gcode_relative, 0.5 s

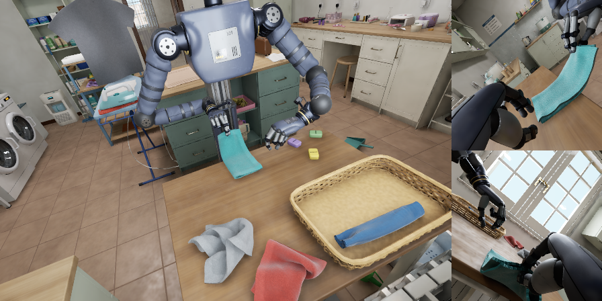R 240 -88 87, 71 0 -71, 71 0 71, 3, tips 14 34 125, 19 52 126, 9 52 126, -10 43 56, -22 42 51. L 429 33 83, -4 -42 -91, 7 90 -42, 20, tips 15 -30 124, 24 -65 125, 6 -64 125, -10 -40 66, -22 -39 59. Base. Camera 1017 -300 584, -78 19 -59, 34 93 -15

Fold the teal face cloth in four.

T1 G91 G1 X-23.4 Y-0.6 Z5.2 A0.0 B0.0 C0.0 S0.0
T2 G91 G1 X0.0 Y0.0 Z0.0 A0.0 B0.0 C0.0 S19.7
